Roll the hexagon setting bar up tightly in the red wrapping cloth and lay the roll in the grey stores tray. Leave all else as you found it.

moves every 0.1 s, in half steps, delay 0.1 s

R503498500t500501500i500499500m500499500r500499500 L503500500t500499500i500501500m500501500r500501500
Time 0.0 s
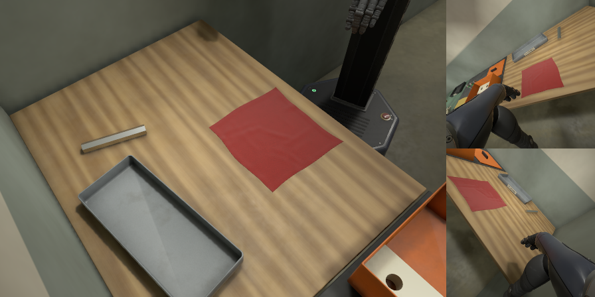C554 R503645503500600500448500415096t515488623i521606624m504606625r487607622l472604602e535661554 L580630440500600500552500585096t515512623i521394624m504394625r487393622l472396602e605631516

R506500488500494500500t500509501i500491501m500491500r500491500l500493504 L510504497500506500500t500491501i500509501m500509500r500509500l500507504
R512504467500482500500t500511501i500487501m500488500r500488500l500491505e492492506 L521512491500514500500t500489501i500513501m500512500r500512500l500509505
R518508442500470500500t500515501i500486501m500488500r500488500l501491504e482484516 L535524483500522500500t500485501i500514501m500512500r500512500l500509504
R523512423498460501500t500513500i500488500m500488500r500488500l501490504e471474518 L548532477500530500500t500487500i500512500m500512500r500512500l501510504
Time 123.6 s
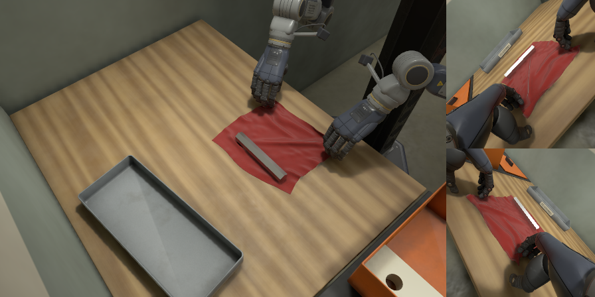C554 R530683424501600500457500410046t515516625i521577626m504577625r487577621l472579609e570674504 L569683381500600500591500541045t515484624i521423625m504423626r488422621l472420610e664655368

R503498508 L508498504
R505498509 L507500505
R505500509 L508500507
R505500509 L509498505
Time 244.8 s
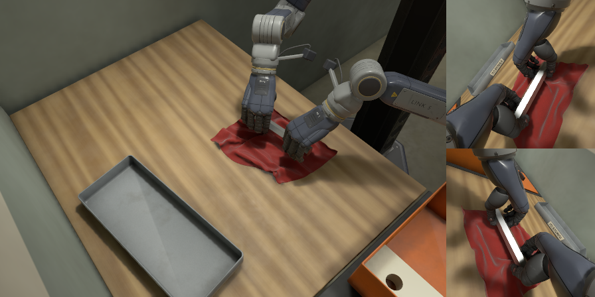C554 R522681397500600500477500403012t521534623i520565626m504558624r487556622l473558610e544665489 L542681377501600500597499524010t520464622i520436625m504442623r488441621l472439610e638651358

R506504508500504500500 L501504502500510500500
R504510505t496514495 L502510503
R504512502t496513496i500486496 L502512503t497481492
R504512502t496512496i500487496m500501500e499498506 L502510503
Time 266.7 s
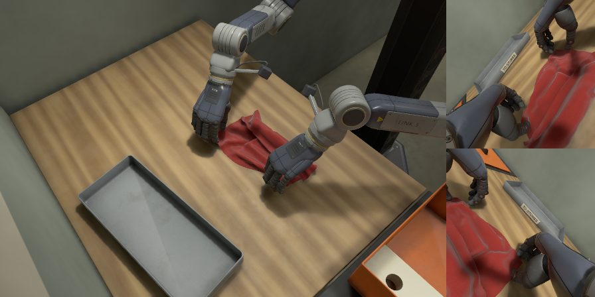C554 R492683392500600501455500411030t515525625i521569626m504570626r488570622l473572610e534657482 L530683358501600500594499533029t515475624i521431626m504430625r488430622l473428609e631647356

hold
hold
hold
R504504502 L501504502
R507508502 L501508502
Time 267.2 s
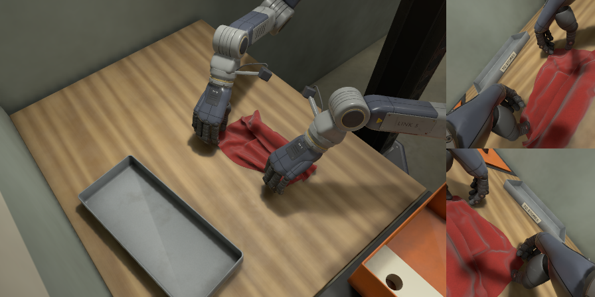C554 R492684392500600500455500411030t515524625i521569626m504570626r488570622l473572610e534657482 L530684358501600500594499533030t515476624i521431626m504430625r488430622l473428609e631647356

R507510502 L501506502
R507510502 L501504502
R507510502 L501506502
L501508502
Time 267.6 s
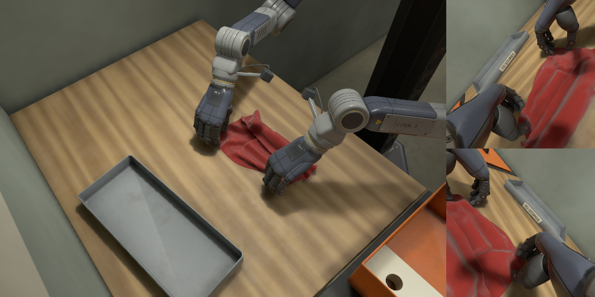C554 R492685392499600500455499411029t514525624i521569626m504570626r488570622l473572610e535658483 L530685358501600499594499533030t515476624i521431626m504430625r488430622l473428609e631648357

Lt501500500
Rt501499500i500500499
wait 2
Rt501502500i500499500m500497500r500497500l500498500 Lt501498500i500503500m500503500r500503500l500502500
Rt501504500i500497500m500495500r500494500l500495500 Lt501495500i500505500m500505500r500506500l500505500
Rm500495500 L504508502m500505500
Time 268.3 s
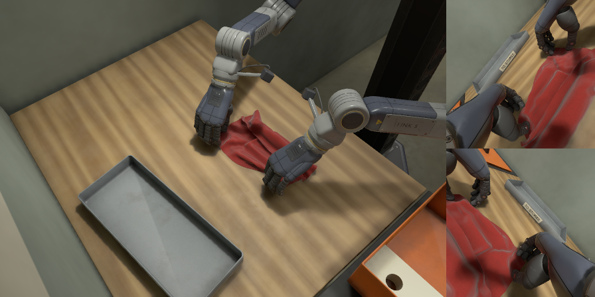C554 R493685392499600500455500411029t514525624i521569625m504569625r488570622l473571610e535658483 L530685358501600499594500533029t515476624i521431625m504431625r488430622l473428609e631648357

R504510502t501504500i500497500m500495500r500494500l500495500 L505506503t500495500i500506500m500505500r500506500l500505500
R504508502t501505500i500497500m500495500r500494500l500494500 L505508503t500496500i500507500m500505500r500506500l500505500
Rm500495500r500494500l500494500 L505508503t500496500i500507500m500505500r500506500
Rt501505500i500497500m500495500r500494499l500494500 Lt500496500i500508499m500506500r500506500l500504500
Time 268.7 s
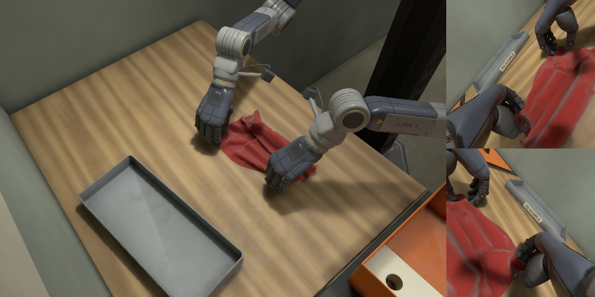C554 R493685392499600500455500411021t514528624i521565625m504562625r488562622l472565610e535658483 L530685358500600499594500533019t515471624i521435626m504437626r488438622l473434609e632648357

R502510503t501505500i500497501m500495500r500494499l500494500 L507508505t500496500i500510499m500506500r500506500l500504500
Rt501506500i500497501m500495500r500494500l500494500 Lt500495500i500509499m500506500r500506500l500504500
R504508502t501506500i500496500m500495500l500494500 L505506503t501496500i500507499m500506499r500506500l500504500
Rt501506500i500494500m500495500r500495500l500494499 L505506503t501495500i500508499m500506500r500506499l500504500
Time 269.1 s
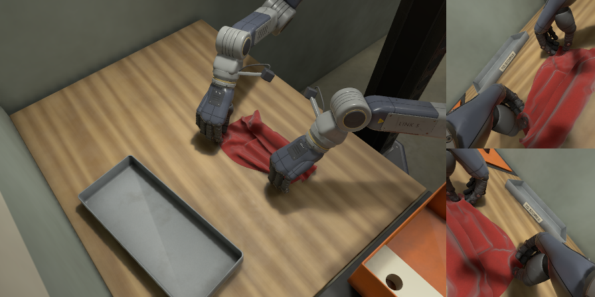C554 R493685393499600500455500411013t514531625i521562626m504556625r488555621l472557610e535658483 L531685359500600499594500533007t514466624i521443626m504445626r488445622l473439609e632648357

R502510503t501506500i500494500m500495500r500495500l500494499 L504508505t500495500i500507499m500505500r500506499l500504500
R502510503t501507500i500494500m500495500r500495500 L502506503t500495500i500506499m500505500l500504500
Rt501507500i500493500m500495500 Lt501496499i500504499m500502499l500506500
Rt500508499i500493499 L502508503t502482494i499512496m501507497l500507500
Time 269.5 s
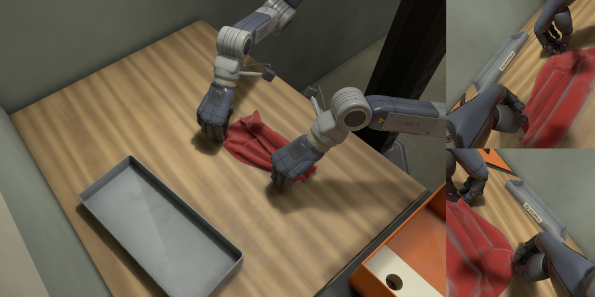C554 R493685393499600500455500411001t514537625i521556626m504550626r488549622l472550609e535658483 L531685359500600499594500533000t514463625i521447626m504449626r488452621l472444609e633648357

Rt500503499i500492498 Lt504470486i498519492m501510495
Rt501515495i499491497m501495497 Lt505464482i497522490m501512494
Rt503528489i499487495m501491496
Rt505540481i498482491m501488493
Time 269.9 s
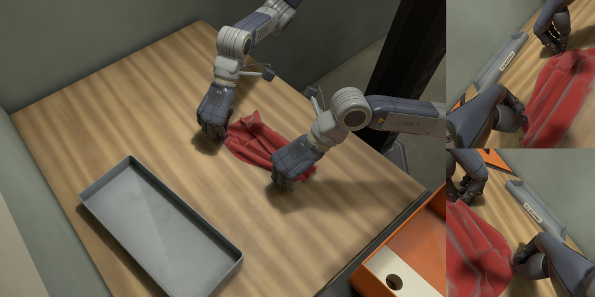C554 R493685393499600500455500411000t515536626i521550626m504549626r488547622l472549609e535658483 L531685359500600499594500533000t514462625i520449626m503450626r488453621l472451609e633648357

Ri498481491
Rt504539481
hold
hold
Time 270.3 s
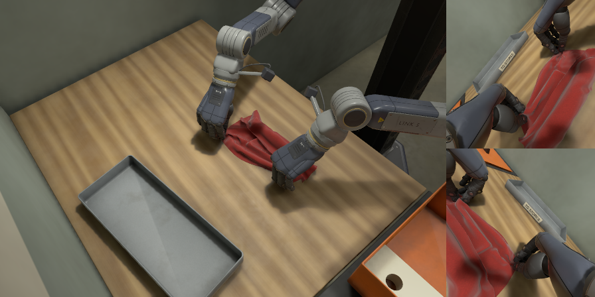C554 R493685393499600500455500411000t516539625i521552626m507549626r488547622l472549609e535658483 L531685359500600499594500533000t514462625i522449626m502450626r488453621l472451609e633649357

R504494502 L507496502
R507476505 L510486503
R508460507 L511476501
R510456510 L514470504m503511494
R514458514 L516470508
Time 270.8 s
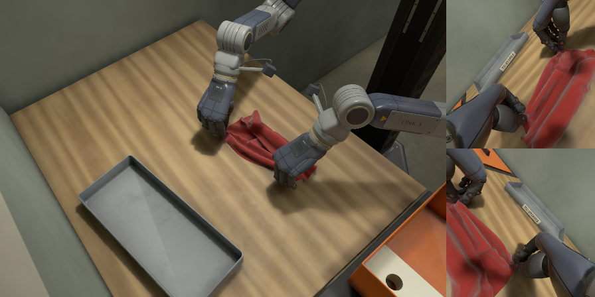C554 R494680393500600500455500411000t516540625i521552626m507550627r488547622l472549609e534658483 L533682359501600500594499533000t514460624i522449626m502451626r488453621l472451609e634648357

R515462516 L516474508
R516466513 L514478504
R514472512 L511482504
R509482508 L508490504
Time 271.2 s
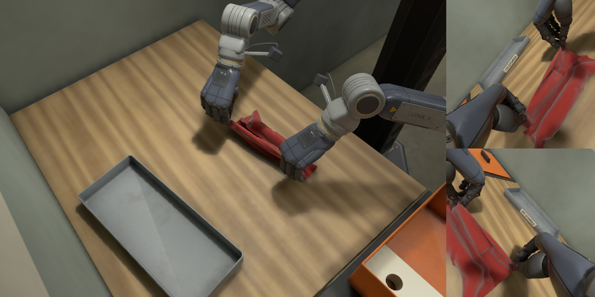C554 R497672396499600500455500411000t516540625i521552626m507550627r488547622l472549609e534657483 L536677361501600499594499533000t514460624i522449626m502451626r488453621l472451609e635647356

hold
L501500502
hold
hold
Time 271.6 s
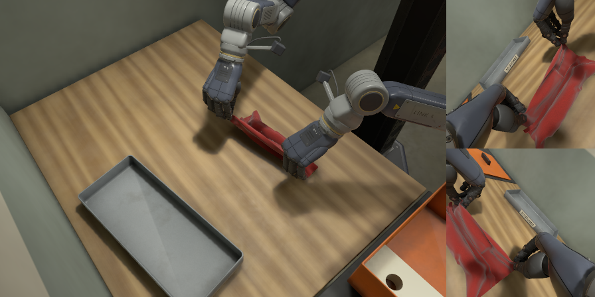C554 R498670397500600500455500411000t516540625i521553626m507550627r488547622l472549609e533657483 L537675361501600500594499533000t514460624i522449626m502451626r488453621l472451609e635647356

hold
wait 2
R511492511 L508494507
R523484523 L516488513
R529480528 L520486515e510496497
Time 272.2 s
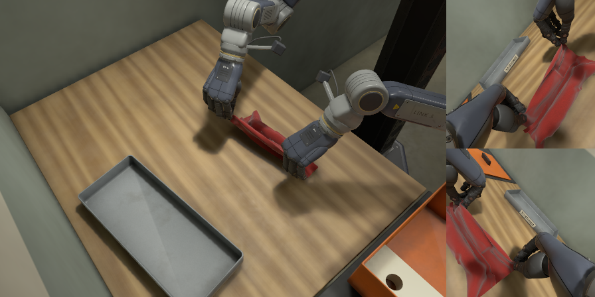C554 R499669398500600500455500411000t516540625i521553626m507550627r488547622l472549609e534657484 L537675361501600500594499533000t514460624i522449626m502451626r488453621l472451609e636647356

R532482528 L520488515
R532488528 L519490518
R533494530 L519494518
R533500530 L521498517
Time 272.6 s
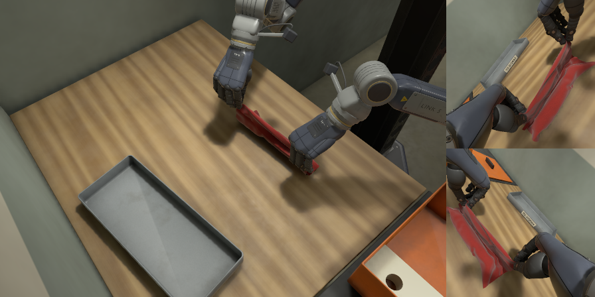C554 R506666404499600500455500411000t516540625i521553626m507550627r488547622l472549609e536660487 L541673365501600499594499533000t514460624i522449626m502451626r488453621l472451609e638647356

R533506530 L521500517
R532512528 L521504517
R531516526 L521508517
R528518526e526518523 L517508515
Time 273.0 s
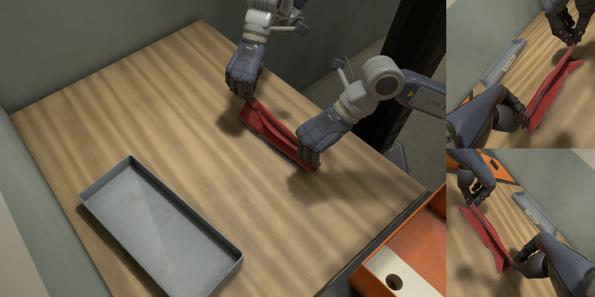C554 R513667410500600500455500411000t516540625i521553626m507550627r488547622l472549609e542664491 L546673368501600499594499533000t514460624i522449626m502451626r488453621l472451609e641650358

R524520524 L513508513
R520522520 L511510511
R518522516 L513510510
R517524515 L513510510
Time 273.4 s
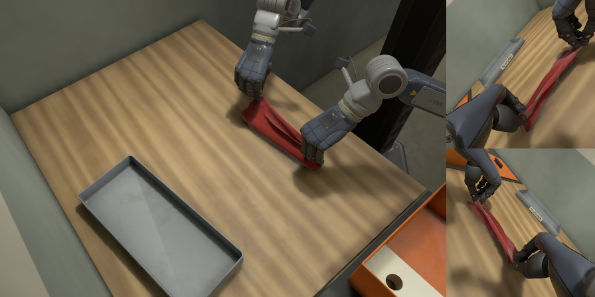C554 R518672415500600500455500411000t516540625i521553626m507550627r488547622l472549609e549669495 L549675371501600500594499533000t514460624i522449626m502451626r488453621l472451609e644652360

R516526513 L511510511
R513524513 L512510509
R511522511 L509510508e511502504
R509512508 L505506506e506498498
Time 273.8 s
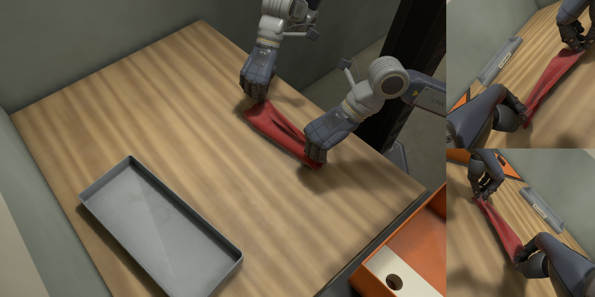C554 R521677417500600500455500411000t516540625i521553626m507550627r488547622l472549609e557672498 L551678373501600499594499533000t514460624i522449626m502451626r488453621l472451609e646654362

Le502500499
R501500502
hold
hold
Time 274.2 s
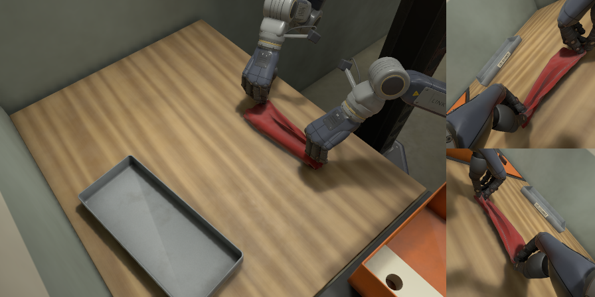C554 R522679418500600500455500411000t516540625i521553626m507550627r488547622l472549609e560672499 L551679373501600500594499533000t514460624i522449626m502451626r488453621l472451609e647654362

R501504502 L504502502
R501508502 L505508503
R501510502 L505510503
R500510500 L505510503
R498510501 L507512505
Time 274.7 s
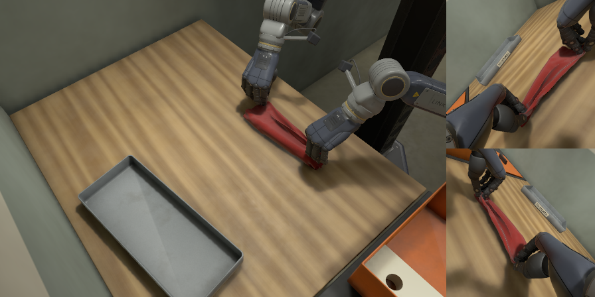C554 R522681418500600500455500411000t516540625i521553626m507550627r488547622l472549609e561673499 L552680373501600499594500533000t514460624i522449626m502451626r488453621l472451609e648655363

R498510501 L507512505
R500510500 L505514503
R500508500 L504514502
R500504500 L504512502
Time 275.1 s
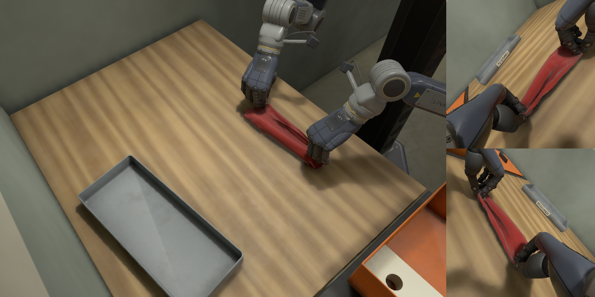C554 R522683418500600500455500411000t516540625i521553626m507550627r488547622l472549609e563673499 L553681374500600499594500533000t514460624i522449626m502451626r488453621l472451609e649656364

hold
hold
hold
hold
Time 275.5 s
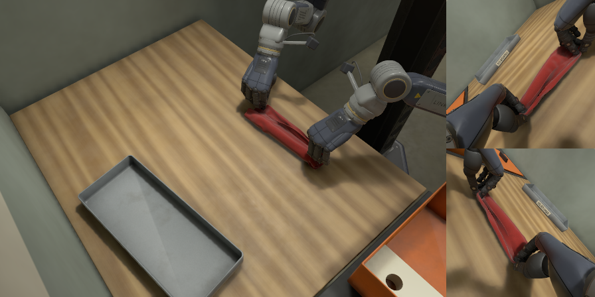C554 R522684418500600500455500411000t516540625i521553626m507550627r488547622l472549609e563673499 L553682374500600499594500533000t514460624i522449626m502451626r488453621l472451609e650656365

hold
hold
hold
hold
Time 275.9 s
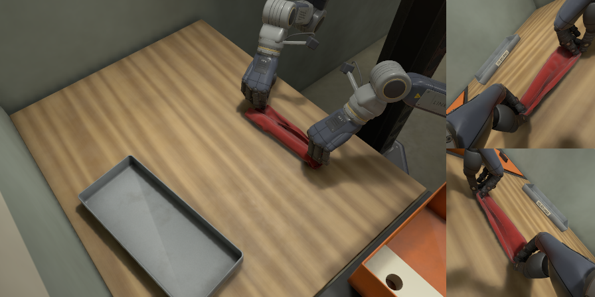C554 R522684418500600500455500411000t516540625i521553626m507550627r488547622l472549609e563673499 L553682374500600499594500533000t514460624i522449626m502451626r488453621l472451609e650656365

hold
hold
hold
L500506500
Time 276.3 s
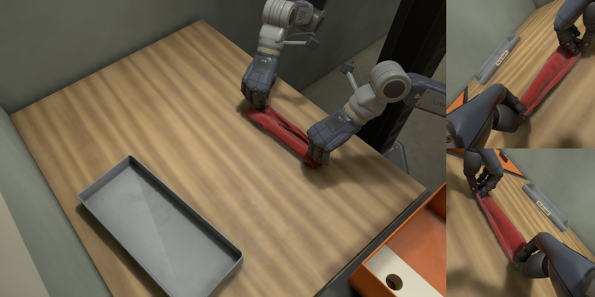C554 R522683418500600500455500411000t516540625i521553626m507550627r488547622l472549609e563673499 L553682374500600499594500533000t514460624i522449626m502451626r488453621l472451609e650656365

hold
hold
R501500502
hold
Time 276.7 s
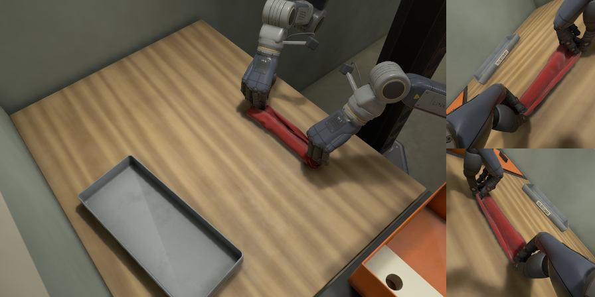C554 R522684418500600500455500411000t516540625i521553626m507550627r488547622l472549609e563673499 L553683374501600500594499533000t514460624i522449626m502451626r488453621l472451609e650656365

hold
hold
Rt504535482i498481491r500501500l500501501 L503498500t505468484i497519491m503509495r500499501l500499500
R501498504t502521490i499492496m497496496r499507500l499506501 L504496502t504482492i498508496m502501497r499493501l499493501
Rt500500498i499505499m497509499r499517502l499512501 L504494502t502501498i499493499m501490499r500486501l499487501
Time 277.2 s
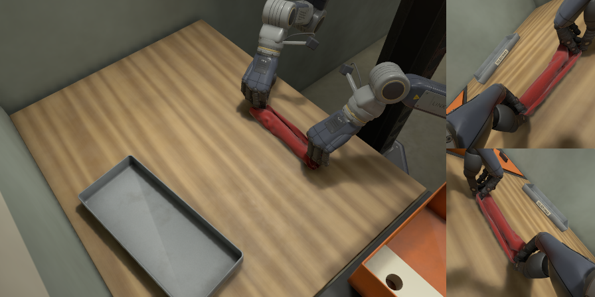C554 R522684418500600500455500411000t516540625i522553626m508550627r488548622l472550609e563673499 L553683374501600500594499533000t514460624i522449626m504450626r488452622l472451609e650656365

R501498504t499488499i499512499m498512499r500517500l500514500 L504494502t501512500i499487499m499488499r500484500l500486501
R501500504t499486500i500512499m499513499l501512500 Lt501515501i500486499m500487499l500491500
R502500506i500510500m499510500 L504496502i500487500m500490500r500493499l501494499
Rt500495500i500503500m499505500l501504499 L504494502t500505501i500491500m500496500r500497500l501495499
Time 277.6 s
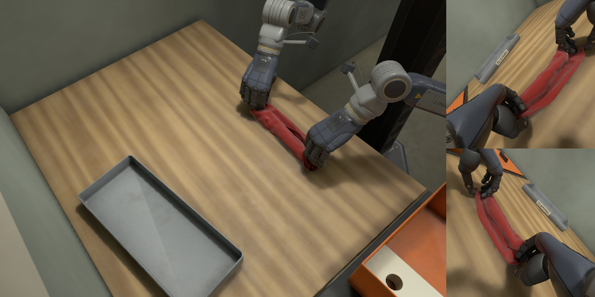C554 R522684419500600500455500411018t515530624i521564625m504563625r487565622l472565610e564673500 L554682374501600500594499533018t515470624i521436625m504437625r487436622l472436610e650656365

R502498503t500499500m500501500 Lt500500501
R502498503t500501500 L502496503t500499500
R501498504l500501500 L504494502
R501498504 L504494502i500500501
